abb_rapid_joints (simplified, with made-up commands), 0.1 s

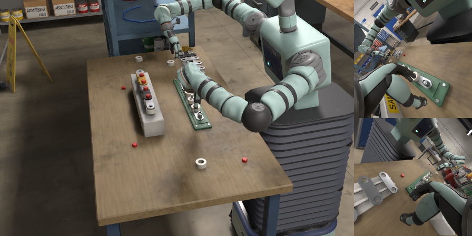R joints 62 96 -58 86 -75 104 49, 433 -425 91, 0 1 -100, -19 98 1, 43, tips 13 11 104, 20 68 105, 5 67 105. L joints 76 55 -52 105 137 -88 -22, 447 79 97, 1 -2 -100, 34 94 -1, 51, tips 13 -8 105, 20 -71 106, 6 -71 105. Torso joints 192. Base. Camera 771 1465 936, -15 -83 -53, -98 20 -4
T_ROB_R: MoveAbsJ [62.2,96.3,-57.9,86.2,-74.6,103.8,49.0], v10, fine, tool0;
T_ROB_R: g_MoveTo 43.4;
T_ROB_R: Set_thumb [12.6,11.4,104.1];
T_ROB_R: Set_index [19.9,67.7,105.5];
T_ROB_R: Set_middle [5.5,67.3,105.4];
T_ROB_L: MoveAbsJ [76.4,55.0,-52.0,104.6,137.2,-88.5,-22.5], v10, fine, tool0;
T_ROB_L: g_MoveTo 50.9;
T_ROB_L: Set_thumb [12.7,-7.6,104.8];
T_ROB_L: Set_index [19.7,-71.3,105.6];
T_ROB_L: Set_middle [5.9,-71.0,105.3];
Set_torso [191.7];
Set_base [0.0,0.0,0.0];

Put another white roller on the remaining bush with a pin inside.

T_ROB_R: MoveAbsJ [65.4,92.4,-61.1,78.7,-83.4,114.8,33.7], v300, fine, tool0;
T_ROB_R: g_MoveTo 47.0;
T_ROB_R: Set_thumb [12.6,9.4,104.1];
T_ROB_R: Set_index [19.9,69.7,105.5];
T_ROB_R: Set_middle [5.5,68.7,105.4];
T_ROB_L: MoveAbsJ [73.1,61.8,-49.9,107.8,134.7,-84.2,-19.1], v300, fine, tool0;
T_ROB_L: g_MoveTo 52.1;
T_ROB_L: Set_thumb [12.7,-6.6,104.8];
T_ROB_L: Set_index [19.7,-71.7,105.6];
T_ROB_L: Set_middle [5.8,-70.7,105.3];
